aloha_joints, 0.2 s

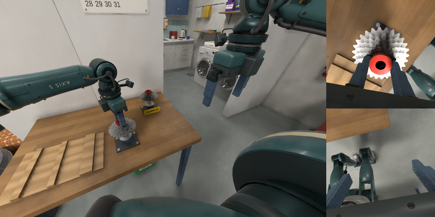R joints 0 113 35 125 -51 102 -133, 279 -309 300, 0 0 -100, 0 -100 0, 110. L joints 100 9 -94 79 -80 90 -4, 481 -13 147, 0 0 -100, -96 -29 0, 38. Torso joints 326. Base. Camera 107 -37 467, 71 -33 -62, -42 -91 0
[1.738, 0.164, -1.632, 1.373, -1.401, 1.571, -0.078, 0.34, -0.006, 1.976, 0.610, 2.177, -0.884, 1.776, -2.330, 1.00, 0.326, 0.000, 0.000, 0.000]

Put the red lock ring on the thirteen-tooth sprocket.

[1.734, 0.164, -1.635, 1.374, -1.405, 1.567, -0.077, 0.26, -0.008, 1.977, 0.610, 2.176, -0.884, 1.775, -2.331, 1.00, 0.326, 0.000, 0.000, 0.000]
